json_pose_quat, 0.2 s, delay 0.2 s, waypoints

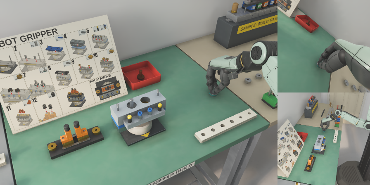R 471 -196 888, 7 -3 -100, 95 -31 7, 2, tips 19 44 148, 31 65 150, 8 64 149, -13 48 76. Camera 150 548 1524, 52 -54 -66, -72 -69 -1
{"arm": {"position": [0.471, -0.196, 0.888], "rotation": [0.030, 0.809, 0.587, 0.020], "gripper": 0.002, "thumb": [0.019, 0.044, 0.148], "index": [0.031, 0.065, 0.150], "middle": [0.008, 0.064, 0.149], "ring": [-0.013, 0.048, 0.076]}}

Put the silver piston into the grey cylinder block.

{"arm": {"position": [0.471, -0.196, 0.894], "gripper": 0.000, "thumb": [0.020, 0.049, 0.146], "index": [0.030, 0.061, 0.149], "middle": [0.008, 0.063, 0.148], "ring": [-0.013, 0.048, 0.073]}}
